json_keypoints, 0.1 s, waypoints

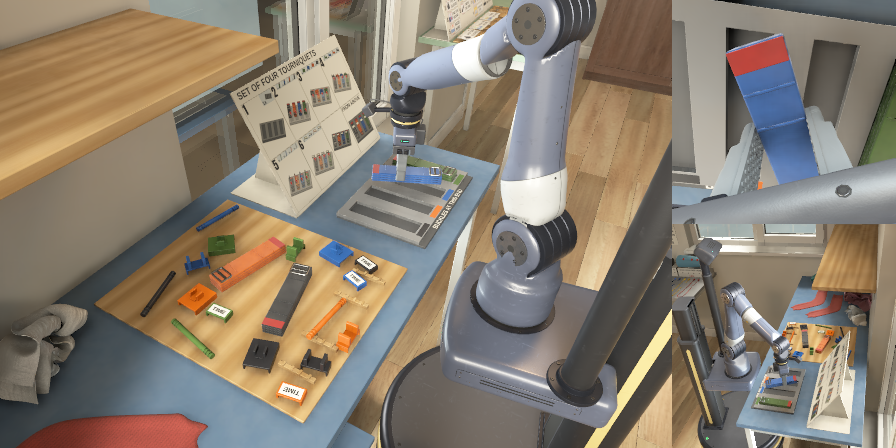R 359 -203 68, 0 0 -100, 27 -96 -1, 37. Base. Camera 138 769 698, 28 -73 -63, -93 -37 0
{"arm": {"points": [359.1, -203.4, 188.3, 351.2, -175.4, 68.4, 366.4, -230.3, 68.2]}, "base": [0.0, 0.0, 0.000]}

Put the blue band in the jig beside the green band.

{"arm": {"points": [349.4, -233.2, 181.9, 350.3, -222.8, 61.9, 348.6, -243.1, 61.9]}, "base": [0.0, -0.4, 0.000]}
